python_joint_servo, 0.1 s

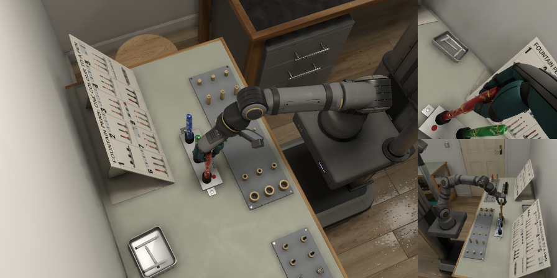R joints -61 28 -79 82 39 56 -18, 562 47 1037, 1 2 -100, 100 -1 1, 10, tips 12 28 104, 17 52 105, 3 49 105. Torso joints 434. Base. Camera 776 476 2148, -19 -39 -90, -92 38 3
arm.servo_j([-1.065, 0.491, -1.373, 1.424, 0.681, 0.981, -0.306])
arm.gripper.move(0.010)
arm.move_thumb(0.012, 0.028, 0.104)
arm.move_index(0.017, 0.052, 0.105)
arm.move_middle(0.003, 0.049, 0.105)
torso.move(0.434)
base.move(0.000, 0.000, 0.000)

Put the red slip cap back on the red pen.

arm.servo_j([-1.071, 0.489, -1.373, 1.438, 0.681, 0.970, -0.310])
arm.gripper.move(0.000)
arm.move_thumb(0.014, 0.043, 0.099)
arm.move_index(0.017, 0.040, 0.101)
arm.move_middle(0.004, 0.045, 0.103)
